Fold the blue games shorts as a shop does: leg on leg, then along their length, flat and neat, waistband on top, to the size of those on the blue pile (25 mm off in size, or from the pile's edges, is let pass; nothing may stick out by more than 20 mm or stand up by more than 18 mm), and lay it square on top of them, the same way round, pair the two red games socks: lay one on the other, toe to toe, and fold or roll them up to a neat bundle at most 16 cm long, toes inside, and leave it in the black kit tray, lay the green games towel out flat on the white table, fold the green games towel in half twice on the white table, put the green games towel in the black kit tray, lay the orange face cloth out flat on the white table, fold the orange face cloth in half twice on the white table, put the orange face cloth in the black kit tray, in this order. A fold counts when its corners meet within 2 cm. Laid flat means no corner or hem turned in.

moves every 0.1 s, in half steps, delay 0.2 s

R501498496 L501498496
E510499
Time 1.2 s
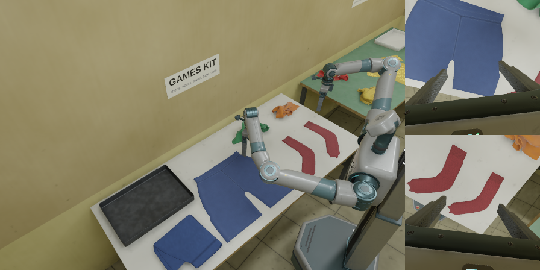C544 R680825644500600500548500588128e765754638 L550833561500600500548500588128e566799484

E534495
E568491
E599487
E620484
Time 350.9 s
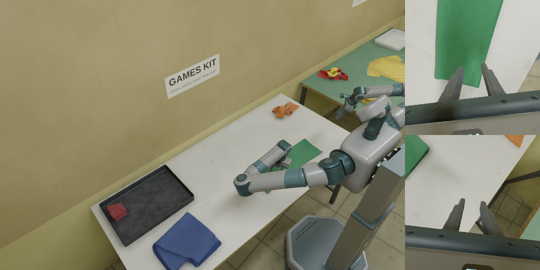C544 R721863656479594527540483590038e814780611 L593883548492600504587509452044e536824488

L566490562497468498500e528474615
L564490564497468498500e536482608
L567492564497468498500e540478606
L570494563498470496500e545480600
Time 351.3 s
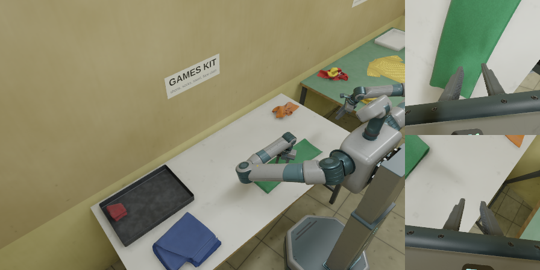C544 R721863656479594527540483590038e814781611 L605881561494600501595506470044e542821513

L570494566498470496500e551490594
L573496566498470496500e559506588
L576498568498468499500e565506590
L581500569500466500500e570484596
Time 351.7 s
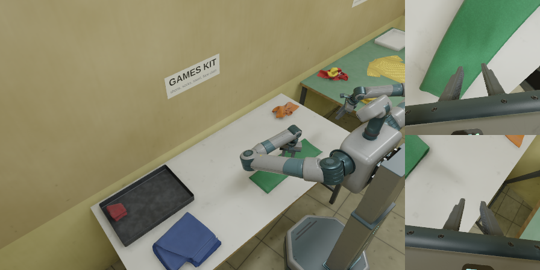C544 R721863656479594527540483590038e814781611 L617880572495600498599504488044e551819529

L586500575500464503500e578478599
L591500579502464504500e587486597
L597502581502464504500
L598504582502466504500
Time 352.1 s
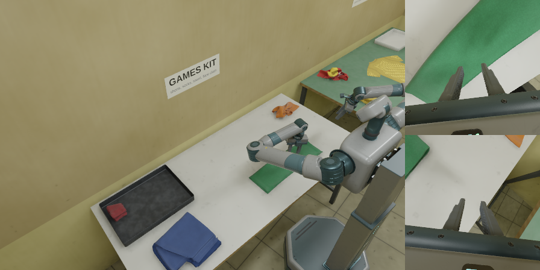C544 R721863656479594527540483590038e814781611 L629881583495600496600505506044e560817541

L598506582503466502500
L597508581503464502500
L595508577503464502500
L590510573502464504500
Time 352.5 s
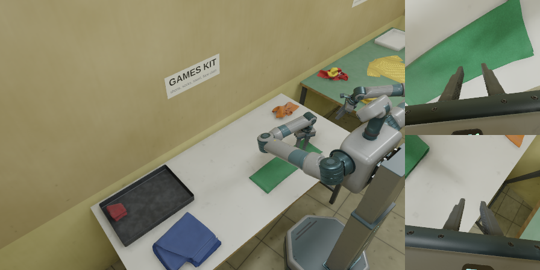C544 R721863657479594527540483590038e814781611 L648882599494600494595508529044e582819559

L582510567502464504500
L572514560504466505500
L562518550503474502500
L553526543503482502500e576502523
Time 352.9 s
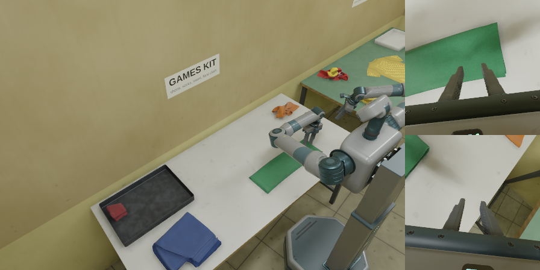C544 R721863656479594527540483590038e814781611 L661883610493599493588510546044e596819566

L541532536503488502500
L532536527502490504500
L522530517
L514520511
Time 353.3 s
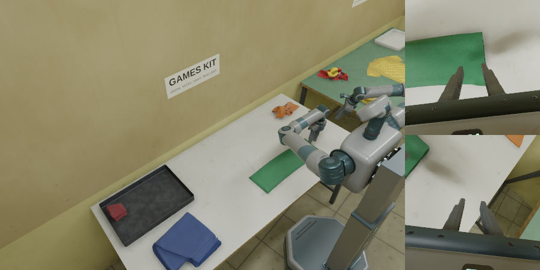C544 R721863656479594527540483590038e814781611 L672888619491599493581511558044e612820571

L506510505
hold
L500500497
hold
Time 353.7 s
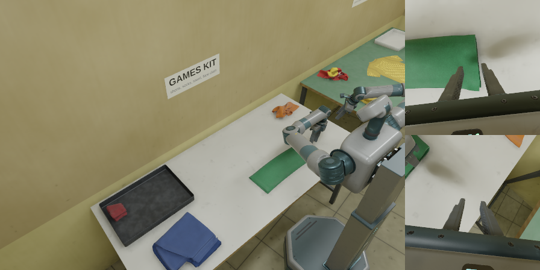C544 R721863657479594527540483590038e814781611 L674892621490599492579512560044e615821571

hold
hold
L500510497
L501524496
L501534496
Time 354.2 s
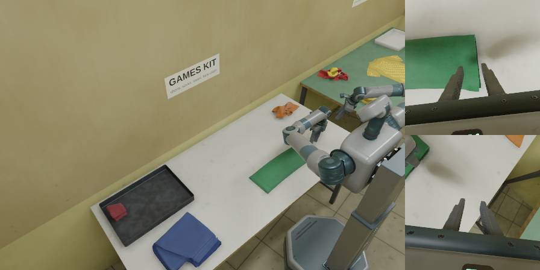C544 R721863656479594527540483590038e814781611 L674892621490599493579512560044e615822571

L501536496
L500536497
L500534497
L500524497
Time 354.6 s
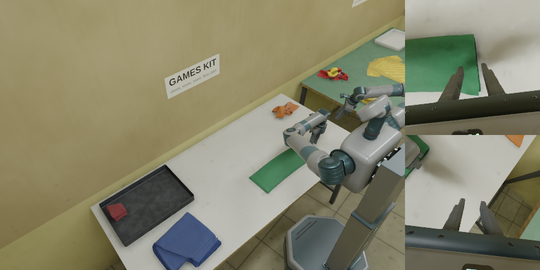C544 R721863656479594527540483590038e814781611 L674898621490599493579512560044e616824570

hold
hold
hold
hold
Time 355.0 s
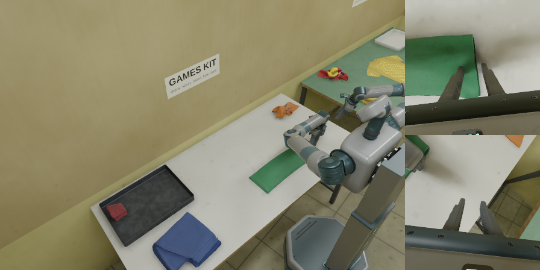C544 R721863656479594527540483590038e814781611 L674902621490599493579512560044e617827569

L498500496500500500497
L495500494500500500496
L493500492
L493500492501498498497
hold
L495500494500500500497
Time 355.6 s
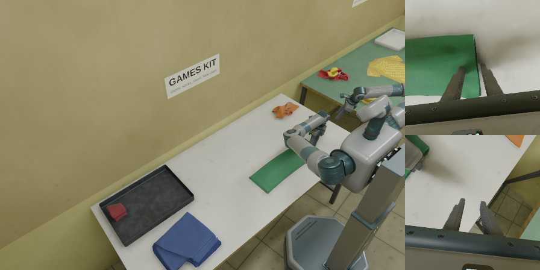C544 R721863656479594527540483590038e814781611 L674902621490599493579512560040e617827569

L495500494500500500500
L495500494500500500497
L493500492
L493500492500500500497
